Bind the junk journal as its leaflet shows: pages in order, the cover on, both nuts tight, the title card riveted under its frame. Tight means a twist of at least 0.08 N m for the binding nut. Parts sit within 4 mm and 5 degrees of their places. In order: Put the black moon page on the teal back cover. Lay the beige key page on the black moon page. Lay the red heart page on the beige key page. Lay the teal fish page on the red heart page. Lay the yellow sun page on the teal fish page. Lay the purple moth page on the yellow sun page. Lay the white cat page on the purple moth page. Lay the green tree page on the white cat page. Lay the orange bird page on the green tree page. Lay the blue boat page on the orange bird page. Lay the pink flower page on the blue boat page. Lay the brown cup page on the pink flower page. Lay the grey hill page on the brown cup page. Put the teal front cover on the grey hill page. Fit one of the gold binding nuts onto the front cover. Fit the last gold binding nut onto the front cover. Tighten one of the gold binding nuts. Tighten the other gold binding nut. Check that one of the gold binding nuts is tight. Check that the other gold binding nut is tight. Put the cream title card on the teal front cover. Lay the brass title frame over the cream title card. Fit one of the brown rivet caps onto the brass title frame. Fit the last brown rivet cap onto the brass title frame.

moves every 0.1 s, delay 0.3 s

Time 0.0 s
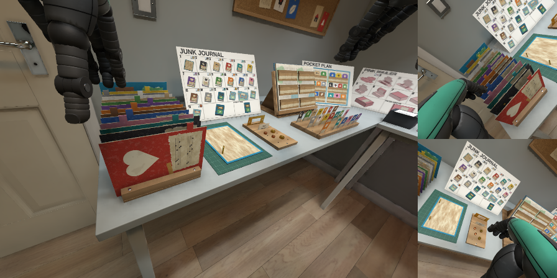C532 R570495321500600500477500597096t515488623i521606624m504606625r487607622l472604602e617495241 L471513294500600500523500403096t515512623i521394624m504394625r487393622l472396602e406507251 E485508

hold
R500498499 L500498499
R500494498e500494498 L500494499e501495498
R501489498501500500500e501488496 L500489498501500500500e501490497
R501484497e501482494 L501484497e502486495
R501482497e501477493 L501482497e502484495
R500478499e500472492 L500479499e503482495
R500475499e499469492 L500475500e504480494
R500473499e498469493 L500473499e505479495
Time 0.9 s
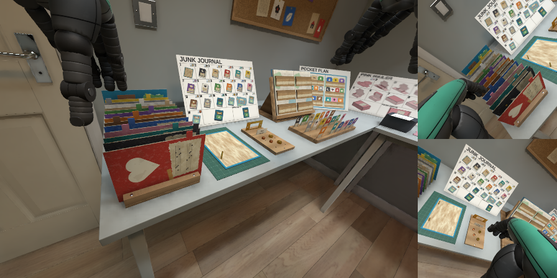C530 R570496323500600501477499597096t515488623i521606624m504606625r487607622l472604602e616496242 L471513296500600501523501403096t515512623i521394624m504394625r487393622l472396602e405509252 E485508

R500476499e499471493 L500476499e504479494
R500480500e501473493 L500480500e502480493
R500479500501500500500e501472493 L500480500501500500500e502480493
R500478500e500471493 L500478500e502479493
R500479499e499472494 L500478499e503479493
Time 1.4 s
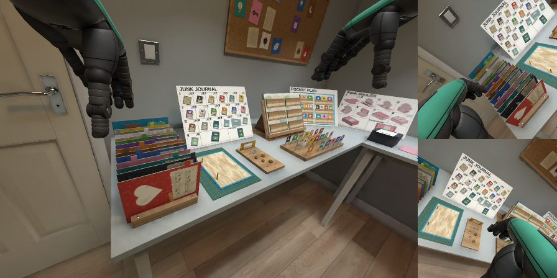C525 R567500331500600501476499597096t515488623i521606624m504606625r487607622l472604602e613495248 L468518304500600501524501403096t515512623i521394624m504394625r487393622l472396602e406514257 E485508

R500480500e499474495 L500480500e503480494
R500479501e499474496 L500480500e503480494
R500480501e499474496 L500480500e503480494
R500481500e500475495 L500480500e503480494
R500480499e499475496 L500480500e503480494
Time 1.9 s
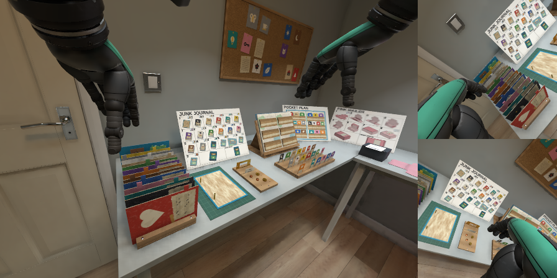C521 R565505340500600501475499597096t515488623i521606624m504606625r487607622l472604602e611496253 L466522312500600501524501403096t515512623i521394624m504394625r487393622l472396602e405519260 E485508

R500479500e499475496 L500480500e503480495
R500480500e499475496 L499481500e503481495
R500480500e498475497 L500479500e504481495
R500480500e498476497 L500479500e504481496
R499481500e498477498 L500481500e503482496
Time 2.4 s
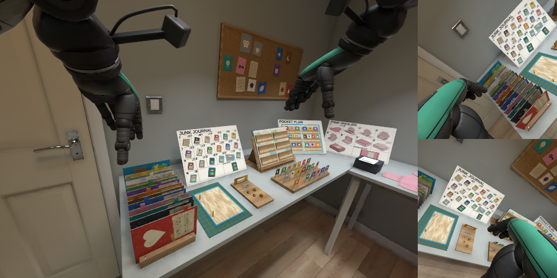C518 R563508346500600501475499597096t515488623i521606624m504606625r487607622l472604602e609498258 L464526318500600501525501403096t515512623i521394624m504394625r487393622l472396602e405524264 E485508

R499482501e499478498 L500482500e503482496
R500482501e499477498 L500483501499500500500e503482496
R500481500499500500500e499476498 L500481501e503481496
R500478500e498475498 L500478500e503480496
R500477500e498475498 L499477500e504480497
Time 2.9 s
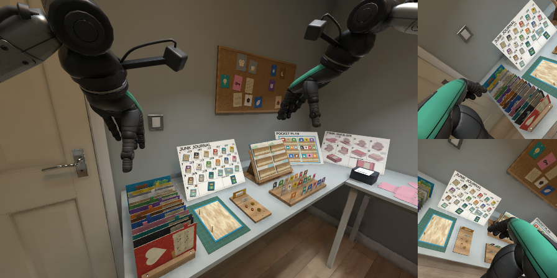C515 R561511353500600501475499597096t515488623i521606624m504606625r487607622l472604602e606497262 L462529325500600501525501403096t515512623i521394624m504394625r487393622l472396602e405526267 E485508

R500478500e498476498 L499478500e504481497
R499481501e499478498 L500481500e503482497
R500480501e499478499 L500481501e503483498
R500480501e499478499 L500480501e504483498
R500480501e499478499 L500480501e504483499
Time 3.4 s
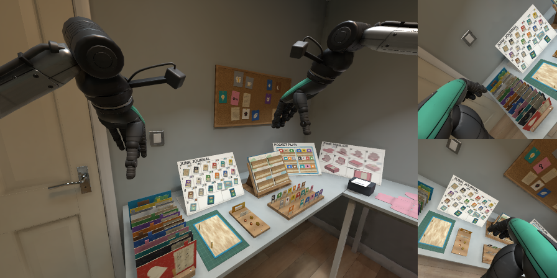C512 R560513358500600500475500597096t515488623i521606624m504606625r487607622l472604602e604499267 L461531330500600501525501403096t515512623i521394624m504394625r487393622l472396602e405530270 E485508

R500482500e499479499 L500481500e503484499
R500484500e500480499 L500484500e503486499
R500488501e502483500 L499488500e502489499
R499491501e501488501 L500492501e503494501
R499496501e500495501 L500496501e503500502
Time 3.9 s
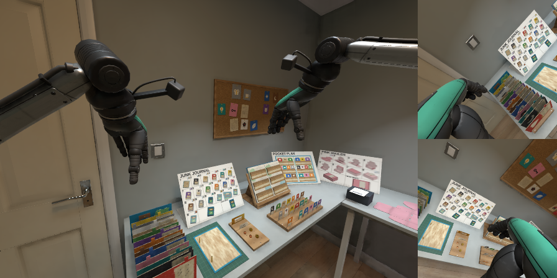C510 R558515363500600500475500597096t515488623i521606624m504606625r487607622l472604602e602499270 L460533334500600501525501403096t515512623i521394624m504394625r487393622l472396602e406533273 E485508

L500499500499500500500e504503503
Le501501501
hold
hold
R500497499500500500500
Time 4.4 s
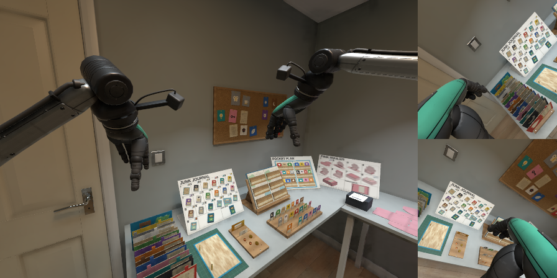C509 R558518365500600500475500597096t515488623i521606624m504606625r487607622l472604602e602501272 L459535336500600500525500403096t515512623i521394624m504394625r487393622l472396602e407537275 E485508

B501499501
B505496503
B511491507
R501501503 B517486511
B522482514
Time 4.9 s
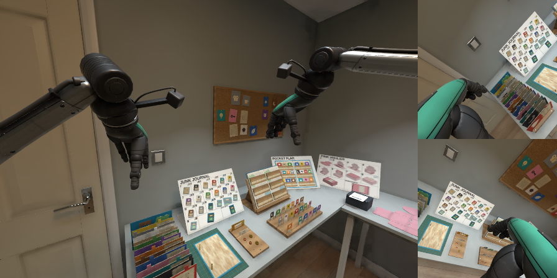C509 R558517365500600500475500597096t515488623i521606624m504606625r487607622l472604602e602500272 L459535336500600500525500403096t515512623i521394624m504394625r487393622l472396602e407537276 E485508

L502501505 B527479517
B531475520
B534472522
B537470524
B540469526
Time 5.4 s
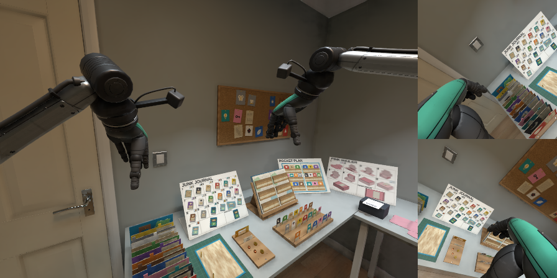C509 R558517365500600500475500597096t515488623i521606624m504606625r487607622l472604602e602501272 L459535336500600500525500403096t515512623i521394624m504394625r487393622l472396602e407537276 E485508

B541468526
B541467526
B541468526
B539469525
B536471523
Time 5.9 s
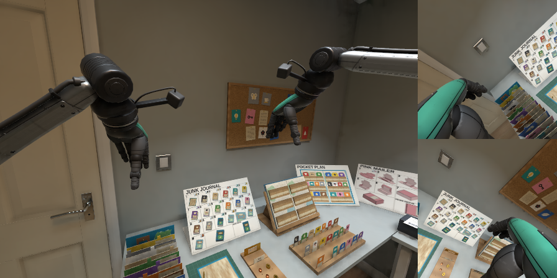C509 R558517364500600500475500597096t515488623i521606624m504606625r487607622l472604602e602500272 L459535336500600500525500403096t515512623i521394624m504394625r487393622l472396602e407537275 E485508

B533473522
B530476519
B525480516
B520484513
B514488509
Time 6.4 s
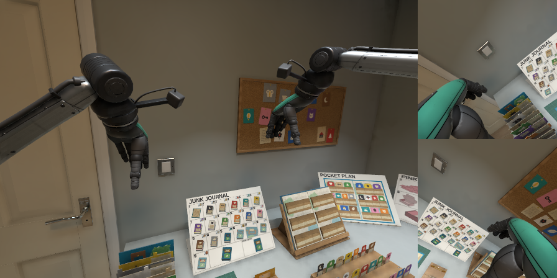C510 R558518364500600500475500597096t515488623i521606624m504606625r487607622l472604602e601500271 L459535336500600500525500403096t515512623i521394624m504394625r487393622l472396602e407537275 E485508

B509493505
hold
hold
hold
hold
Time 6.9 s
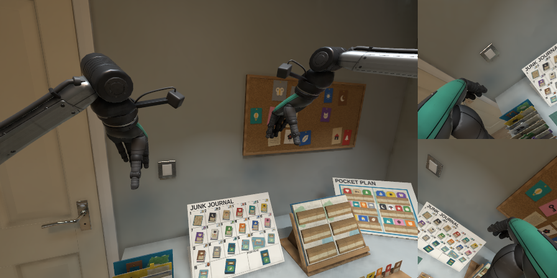C510 R558518364500600500475500597096t515488623i521606624m504606625r487607622l472604602e601500271 L459535336500600500525500403096t515512623i521394624m504394625r487393622l472396602e407537274 E485508

hold
hold
E500511
E500537
E501571
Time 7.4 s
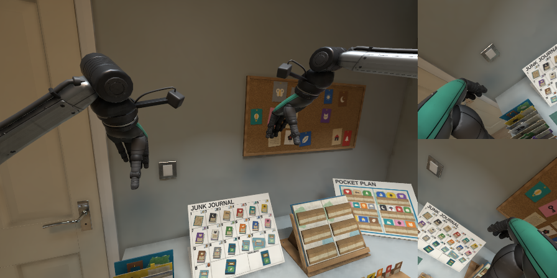C510 R558517364500600500475500597096t515488623i521606624m504606625r487607622l472604602e602500272 L459535336500600500525500403096t515512623i521394624m504394625r487393622l472396602e407537275 E485508

E501602
E502622
E502625
E501611
E501582
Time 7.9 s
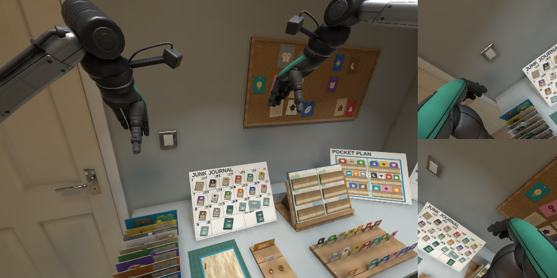C523 R558512365500600500475500597096t515488623i521606624m504606625r487607622l472604602e602495272 L459529336500600500525500403096t515512623i521394624m504394625r487393622l472396602e407531276 E485522

hold
hold
hold
hold
hold
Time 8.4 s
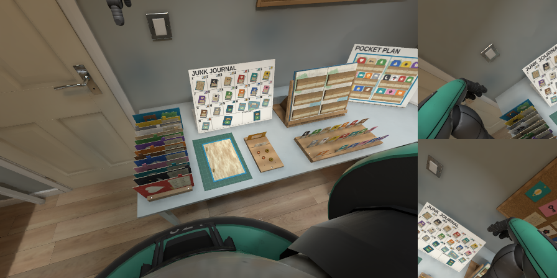C554 R559501370500600500476500597096t515488623i521606624m504606625r487607622l472604602e602484277 L460518342500600500524500403096t515512623i521394624m504394625r487393622l472396602e407520282 E486553

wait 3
Ri498500500m500487500r500495501
Ri496500500m500461491r500472499l501485506
Ri495500500m501445468r501441477l505454502
Rm502456454r502443452l507438477
Ri498500500m502480462r504470449l505456453
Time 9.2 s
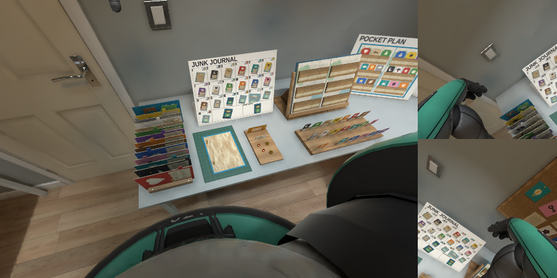C556 R559500370500600500476500597096t515488623i520606624m504597625r487602622l472604603e602484277 L460518342500600500524500403096t515512623i521394624m504394625r487393622l472396602e407520282 E486554

Rm501495481l502485461
Rl501501480
Rl501501495
Rr500500499
R504501499500501500500l500500499
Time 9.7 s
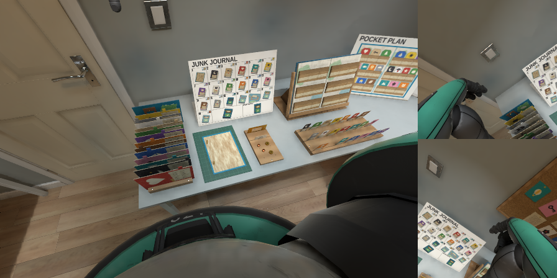C556 R559500370500600500476500597072t515488623i515605624m506544575r490540567l478539564e602484277 L460518342500600500524500403096t515512623i521394624m504394625r487393622l472396602e407520282 E486554

R510503497499503501500
R518506495498506502500
R526509493498509503500
R532513491498511504500
R535518489496513505500e522524491
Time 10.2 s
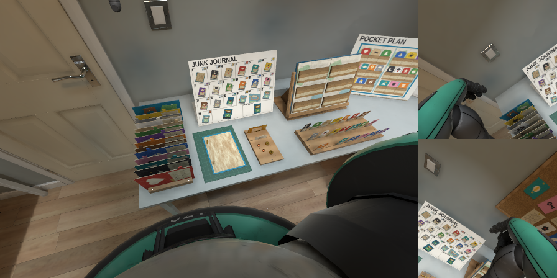C556 R562501369499600499479500598072t515488623i515606624m506543574r490540566l478539560e603484277 L460518342500600500524500403096t515512623i521394624m504394625r487393622l472396602e408520282 E486554

R535523488495514506500
R533529488495515507500
R529536488495516507500
R523544490494515507500
R515554492492513505500
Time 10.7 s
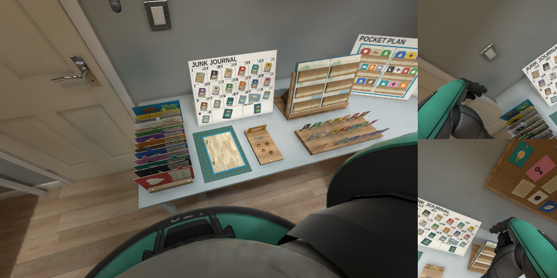C555 R579511364489599495501505600072t515488623i515606624m506543574r490540566l478539560e614495272 L460518342500600500524500403096t515512623i521394624m504394625r487393622l472396602e407520282 E486554

R504564496492511503500
R492574499492508499500
R477581501492503496500e496554515
R462584499493498493500e489553519
R447578497496493492500e483552521
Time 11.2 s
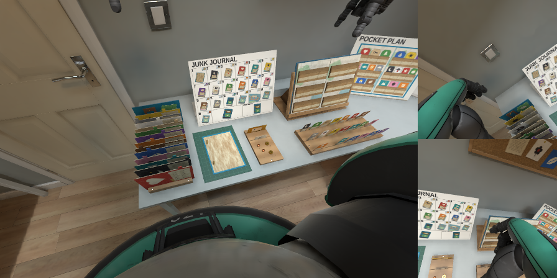C555 R586539360476596488524518595072t515488623i515606624m506543574r490540566l478539560e622522271 L460518342500600500524500403096t515512623i521394624m504394625r487393622l472396602e407520282 E486554

R437568493499490491500e477549522
R429555489502487492500
R423542485505486494500
R422530482507485496500
R424519479509485498500
